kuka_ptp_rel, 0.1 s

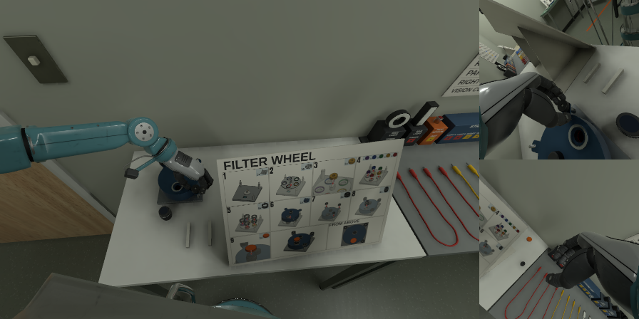R joints 40 57 5 99 71 -98 -11, 467 -438 344, 0 0 -100, 92 39 0, 34, tips 15 22 125, 24 72 125, 6 71 125. L joints 67 53 -90 93 105 -47 -63, 419 202 67, 0 1 -100, -3 100 1, 27, tips 15 -26 125, 24 -68 126, 7 -68 125. Torso joints 370. Base. Head 10 52. Camera 121 14 619, 60 11 -79, 18 -98 0

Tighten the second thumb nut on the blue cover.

R: PTP_REL {A1 -0.01, A2 0.01, A3 0.02, A4 0.05, A5 0.01, A6 -0.02, A7 0.03}
L: PTP_REL {A1 0.21, A2 1.47, A3 -1.53, A4 3.40, A5 -9.21, A6 4.12, A7 14.83}
L: GRIP(27.5)
